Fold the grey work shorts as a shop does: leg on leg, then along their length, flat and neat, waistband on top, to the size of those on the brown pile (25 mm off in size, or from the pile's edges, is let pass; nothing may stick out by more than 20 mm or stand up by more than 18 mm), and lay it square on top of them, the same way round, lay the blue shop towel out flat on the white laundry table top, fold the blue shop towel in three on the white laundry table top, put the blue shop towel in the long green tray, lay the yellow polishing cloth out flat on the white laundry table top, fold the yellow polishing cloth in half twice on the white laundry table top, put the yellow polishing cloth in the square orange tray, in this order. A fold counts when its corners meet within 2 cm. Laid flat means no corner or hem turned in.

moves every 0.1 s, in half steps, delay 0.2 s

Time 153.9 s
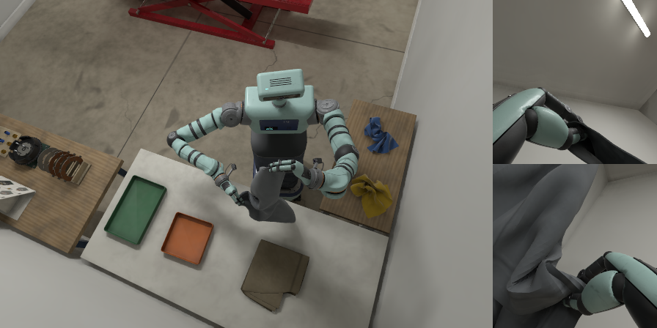C568 R463796318555553436517418446000t511534604i518540605m503540605e381808403 L500696321402518511518598498000t513464604i518459605m503463605e573762354

R512532499490500495500
R512532499490500495500
R514532497490498495500
R516532497492498496500
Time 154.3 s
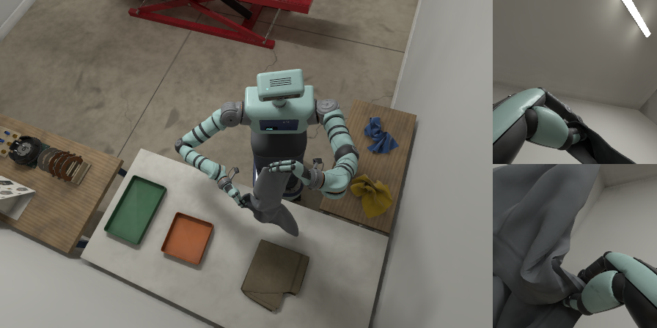C568 R465803317558548434514414450000t511534604i518540605m503540605e386825403 L500696321402518511518598499000t513464604i518459605m503463605e573762354

R516532499492500496500
R514528499492500496500
R512522499492498496500
R508514500e522528505
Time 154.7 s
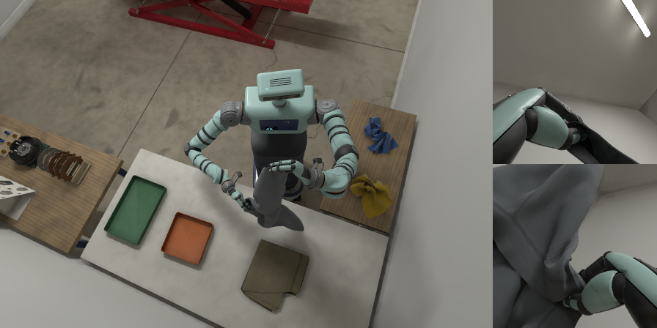C568 R468810316560541431512411456000t511534604i518540605m503540605e394840404 L500696321402518511518598498000t513464604i518459605m503463605e573762354

R504506502498500498500
hold
hold
R502496502
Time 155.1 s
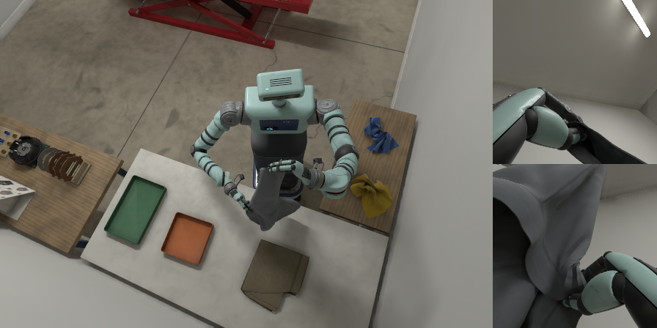C568 R470814315561537431510409460000t511534604i518540605m503540605e399847406 L500696321402518511518598498000t513464604i518459605m503463605e573762354

Rt506533482i496479488m501491494
Rt503515493i499495497m500504499
Rt502485501i501521503m500520502
Rt501468500i501532501m500536500
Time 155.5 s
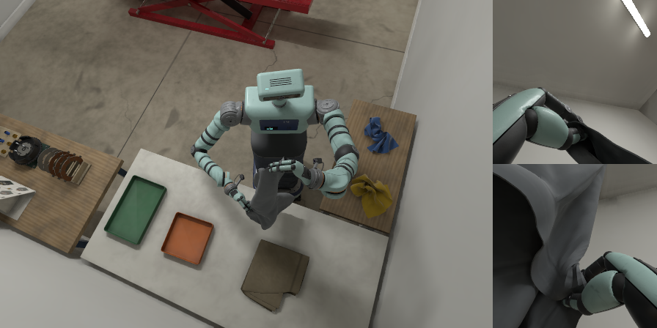C568 R470814315561537430509409460000t511534604i518540605m503540605e399847406 L500696321402518511518598498000t513464604i518459605m503463605e573762354

Rt502463500i500534499m500532500
Rt500477499i498522498m500518499
Rt500491499i498509499
Rt500499500
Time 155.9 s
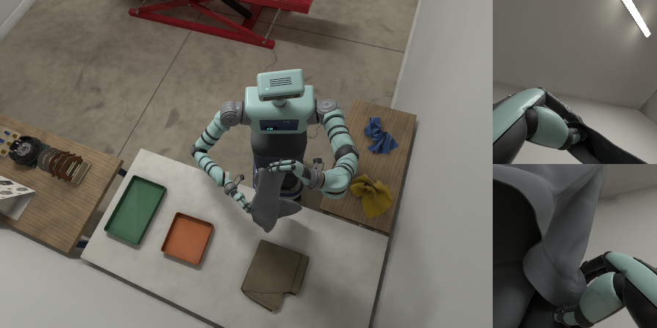C568 R470814315561537430509409460049t513509605i519569607m503572606e399847406 L500696321402518511518598498000t513464604i518459605m503463605e573762354

hold
hold
hold
Rt500501500m500499500
